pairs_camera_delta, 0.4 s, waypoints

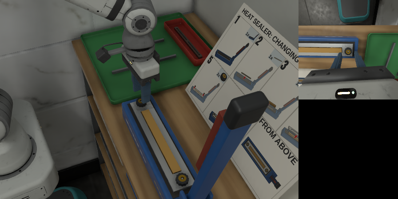R -20 -18 874, 1 71 70, -46 -62 64, 39. Base. Camera 717, -1 -71 -70

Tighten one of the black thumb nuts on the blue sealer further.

position x=-1 y=+7 z=+7 rotation rx=+0.0 ry=+0.2 rz=+0.1 | base forward=+0 left=+0 turn_left=+0.0
